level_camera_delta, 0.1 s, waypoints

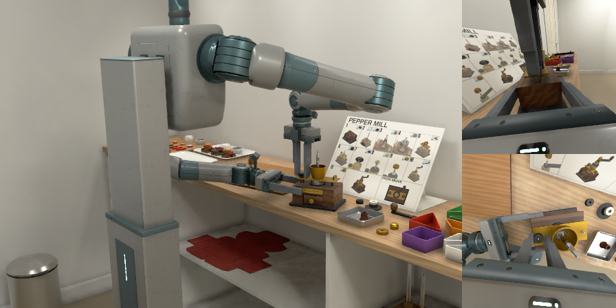R 235 496 1864, 0 100 0, 70 0 -71, 30. L 243 549 1862, 87 9 -48, -48 0 -88, 100. Base. Camera 607, -1 22 98, 100 3 0

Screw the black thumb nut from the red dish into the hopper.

R501500500500403500500 L501500501500499500490 B500500500
